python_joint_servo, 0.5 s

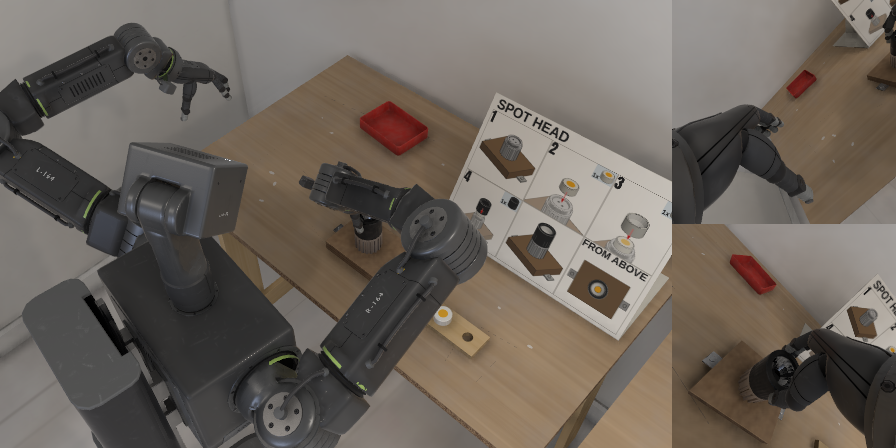R joints 115 -1 -112 102 71 -68 102, 461 119 104, 1 0 -100, 99 14 1, 47, tips 7 12 104, 21 72 108, 8 71 105, -9 36 47, -18 35 43. L joints 58 126 -43 122 113 -59 6, 329 462 247, 0 0 -100, -100 0 0, 81, tips 13 10 103, 18 -89 104, 3 -90 105, -11 -90 102, -24 -88 86. Torso joints 656. Base. Camera -114 -587 1156, 37 53 -76, 78 -62 -5
right.servo_j([2.002, -0.013, -1.949, 1.786, 1.236, -1.181, 1.784])
right.gripper.move(0.047)
right.move_thumb(0.007, 0.012, 0.104)
right.move_index(0.021, 0.072, 0.108)
right.move_middle(0.008, 0.071, 0.105)
right.move_ring(-0.009, 0.036, 0.047)
right.move_little(-0.018, 0.035, 0.043)
left.servo_j([1.010, 2.205, -0.759, 2.131, 1.967, -1.031, 0.096])
left.gripper.move(0.081)
left.move_thumb(0.013, 0.010, 0.103)
left.move_index(0.018, -0.089, 0.104)
left.move_middle(0.003, -0.090, 0.105)
left.move_ring(-0.011, -0.090, 0.102)
left.move_little(-0.024, -0.088, 0.086)
torso.move(0.656)
base.move(0.000, 0.000, 0.000)

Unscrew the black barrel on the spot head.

right.servo_j([1.983, 0.077, -1.945, 1.829, 1.195, -1.019, 1.539])
right.gripper.move(0.034)
right.move_thumb(0.014, 0.036, 0.099)
right.move_index(0.017, 0.068, 0.107)
right.move_middle(0.006, 0.054, 0.101)
right.move_ring(-0.009, 0.035, 0.047)
left.servo_j([1.011, 2.205, -0.761, 2.130, 1.968, -1.032, 0.094])
